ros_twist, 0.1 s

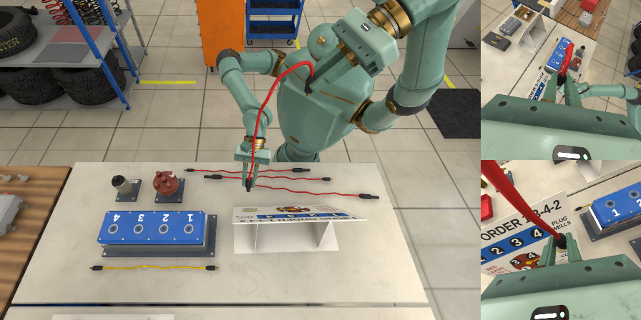R 603 90 291, 57 40 -72, 57 -82 0, 20. L 512 154 677, 64 -36 -68, -49 -87 -1, 15. Base. Camera 862 303 957, -38 -37 -84, -71 71 1

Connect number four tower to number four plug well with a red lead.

right_twist: {linear: {x: 0.000, y: 0.000, z: 0.000}, angular: {x: 0.00, y: 0.00, z: 0.00}}
right_gripper: {position: 0.000}
left_twist: {linear: {x: 0.000, y: 0.000, z: 0.000}, angular: {x: 0.00, y: 0.00, z: 0.00}}
left_gripper: {position: 0.000}
cmd_vel: {linear: {x: 0.013, y: -0.016}, angular: {z: 0.03}}
